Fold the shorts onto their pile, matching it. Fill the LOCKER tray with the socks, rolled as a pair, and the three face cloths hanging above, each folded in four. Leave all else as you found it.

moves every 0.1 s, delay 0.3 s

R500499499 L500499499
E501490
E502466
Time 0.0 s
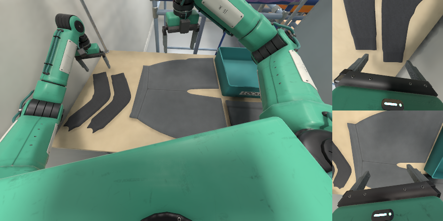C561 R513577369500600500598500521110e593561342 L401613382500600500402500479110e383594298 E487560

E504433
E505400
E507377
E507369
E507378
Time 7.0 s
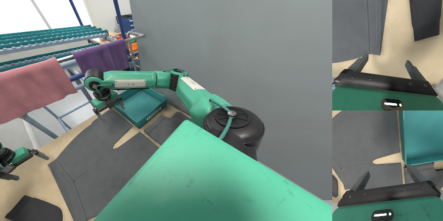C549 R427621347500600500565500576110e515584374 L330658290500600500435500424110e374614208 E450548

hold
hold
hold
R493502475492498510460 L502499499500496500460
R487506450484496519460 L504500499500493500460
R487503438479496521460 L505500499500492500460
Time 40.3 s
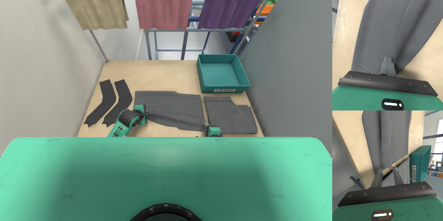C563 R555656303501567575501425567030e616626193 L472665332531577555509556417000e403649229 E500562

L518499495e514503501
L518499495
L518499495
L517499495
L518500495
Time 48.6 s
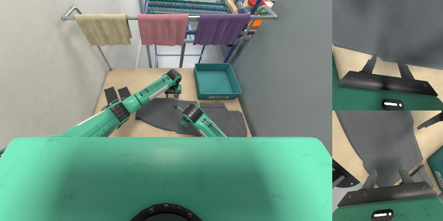C563 R528668321500595531543472586064e592649246 L510678368500600500400500501064e438624308 E500562

R488499506 L487499506 B493491496
R487499507 L486499506 B492490496
R486499508501499500500 L485500508500499500500 B491490496
R485499509 L484500508 B491489496
R485499509500499500500 L483498508501499500500 B491488495
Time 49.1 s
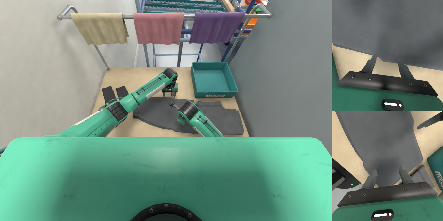C563 R523668325500595531543472586064e588650251 L504678371500600500400500500064e435624309 E500562

R484499509 L482499508 B490488495
R484500509500499500500 L482499509500499500500 B490488495
R482499509 L481499509 B490487495
R483499510500499500500 L481499509500499500500e490494505 B490487495
R483499511500498500500 L481499509 B489487495
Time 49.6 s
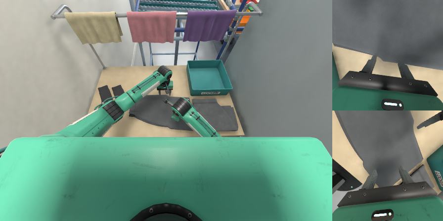C563 R515668330500595531541472587064e581650257 L496678376500600501400500499064e430623309 E500562

R483499510 L482499509500499500500 B489487495
R483498509 L481499508500498500500 B490487495
R484499508501499500500 L482499508 B490487495
R484499509 L482499508 B490487495
R485499509500499500500 L483499508500499500500 B490488495
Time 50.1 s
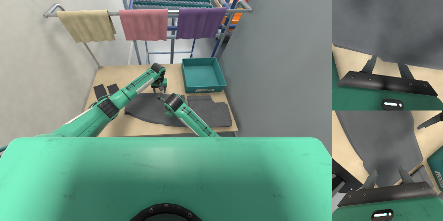C563 R507668335499595531539472588064e574650263 L487678381500600500400500497064e425621310 E500562

R485499508 L484499507 B491489496
R485499507500499500500 L484499507 B491489496
R486499506 L485498507501499500500 B492490496
R488499506500499501500 L487498506 B492491496
R489499506 L488499505 B493492497
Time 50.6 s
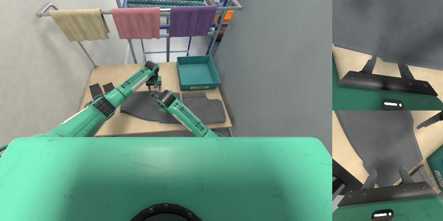C563 R498668341499595531538472588064e566649269 L477678386500600500400500495064e421619311 E500562

R490499505 L489499504 B494492497
R492499504 L490499503500499500500 B495493497
R493499504500499500500 L492499503 B496494498
R494499503 L494499502 B496496498
R495499502 L496499502 B497497499
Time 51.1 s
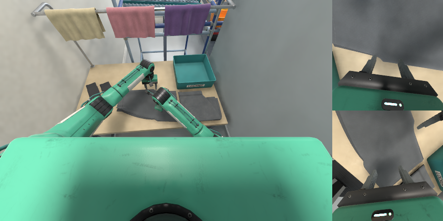C563 R491668345498595531537472589064e560647273 L469678390500600500400500494064e418618312 E500562

L497499500 B498498499
R499499499
hold
L500499499
hold
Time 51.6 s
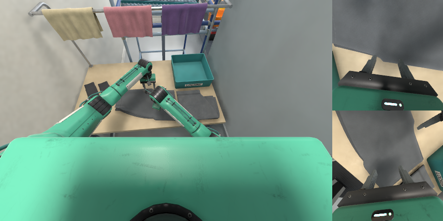C563 R488668347498595531536472589064e558647275 L466678392500600500400500493064e417617312 E500562

hold
hold
R500499499500501500500
R498501499499503501500
R495503498499508503500e497499503
R492506497498513504500e496498505
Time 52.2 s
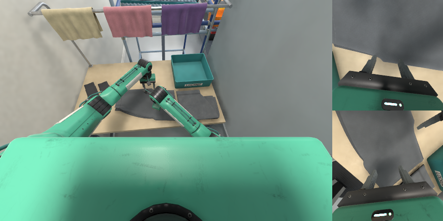C563 R488668347498595531536472589064e558647275 L466678392500600500400500493064e416617312 E500562

R489508496496518505500e493497505
R486510495496522507500e491497505
R485511495496525507500e490497505
R484512494495527507500e488496506
R483511493494528507500e488496506
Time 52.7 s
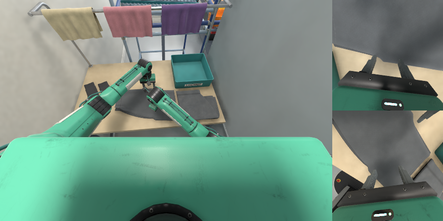C563 R484670346498596527554478581064e555646276 L466678392500600500400500493064e416617312 E500562

R485511493495529506500e488496506
R486511493495528505500e489496506
R487510494496525504500e490496505
R489508494497522503500e491496505
R492506495497517503500e493497504
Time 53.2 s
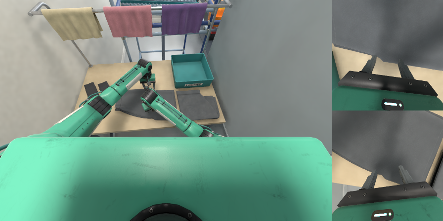C563 R475678343498598519591494540064e549645278 L466678392500600500400500493064e417617312 E500562

R495504497498512502500e495498503
R498502498499507501500e497498502
hold
hold
hold
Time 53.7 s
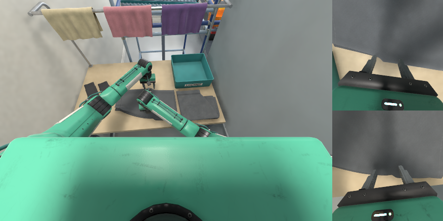C563 R470682341499599514600500509064e545643280 L466678392500600500400500493064e417617312 E500562

hold
hold
R501499499
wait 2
R502503499 L500505499
R502507499 L500511499
R501510499 L500515499
R500509499 L501514500
R500509499 L501514499
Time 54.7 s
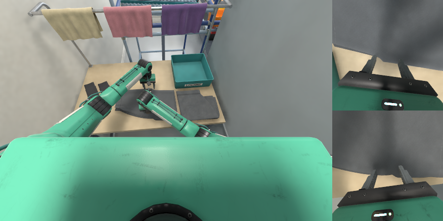C563 R470683341499599514600500508064e545643280 L466679392500600500400500493064e417618312 E500562

R501509499 L501514499
R501509499 L500514499500500501500
R501508499 L500513499
R500505499 L501507499
R501501499
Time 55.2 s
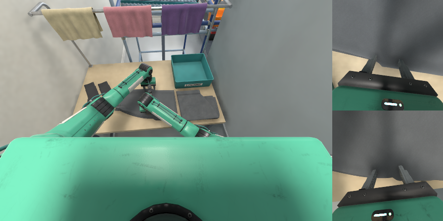C563 R470688341499599514600500508064e545644279 L466686392500600500400500493064e420619311 E500562

hold
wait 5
L501498498
hold
L501499499
hold
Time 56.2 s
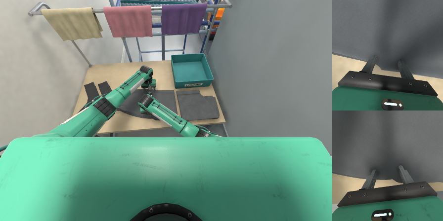C563 R470691341499599514600500508064e545644278 L466691392500600500400500493064e421620311 E500562

R500500499 L501500499
R500502499 L501502499
R501503499 L501503499
hold
hold
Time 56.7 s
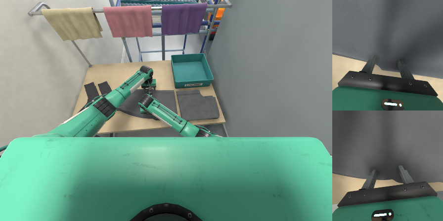C563 R470691341499599514600500508064e545644278 L466691392500600500400500493064e421620311 E500562

hold
R501500499500500500490 L500499499500500500490
R501500499500500500490 L500499499500500500490
R500500499500500500490 L500500499500500500490
R500500500500500500493
L501499498500500500503
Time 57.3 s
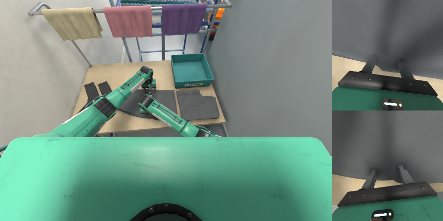C563 R470692341499599514600500508063e545644278 L466692392500600500400500493056e422620311 E500562

hold
L500500499
hold
hold
R501500499500500500505
